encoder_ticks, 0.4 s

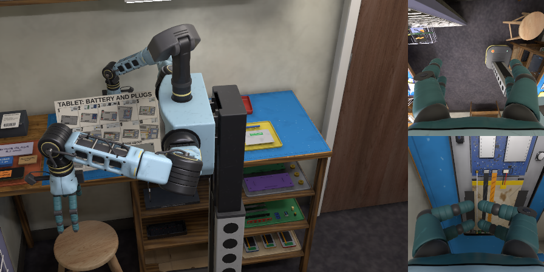R joints 110 94 -141 71 -81 61 62, 308 -651 895, 0 0 -100, -5 100 0, 4, tips 19 -10 109, 19 10 109, -19 10 109, -19 -10 109. L joints 0 120 20 97 123 -103 106, 388 408 1288, 0 0 -100, 0 -100 0, 112, tips 19 66 131, 19 -66 131, -19 -66 131, -19 66 131. Torso joints 794. Base. Camera 178 1414 2227, -11 -80 -59, -99 13 1
3304,3119,445,2853,1130,2738,2753,4,19,-10,109,19,10,109,-19,10,109,-19,-10,109,2044,3413,2271,3152,3448,879,3257,112,19,66,131,19,-66,131,-19,-66,131,-19,66,131,794,0,0,2048

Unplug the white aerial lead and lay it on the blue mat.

3308,3109,436,2847,1137,2737,2756,0,19,-5,109,19,5,109,-19,5,109,-19,-5,109,2041,3421,2276,3142,3454,874,3253,112,19,66,131,19,-66,131,-19,-66,131,-19,66,131,788,0,0,2048
